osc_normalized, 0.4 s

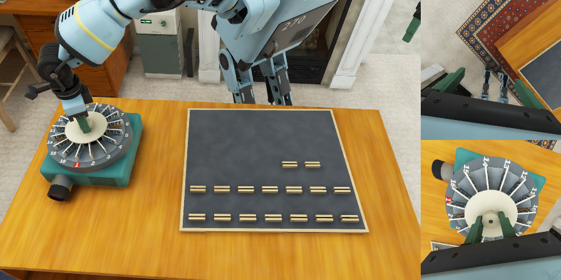R 70 -778 146, 1 -1 -100, -99 15 -1, 35. L 407 145 284, 0 0 -100, 0 -100 0, 110. Base. Camera 736 -804 818, -50 34 -80, 56 83 0

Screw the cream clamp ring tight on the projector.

[0.000, 0.000, 0.000, 0.000, 0.000, -0.009, 0.03, 0.000, 0.000, 0.000, 0.000, 0.000, 0.000, -1.00, 0.000, 0.000, 0.000]
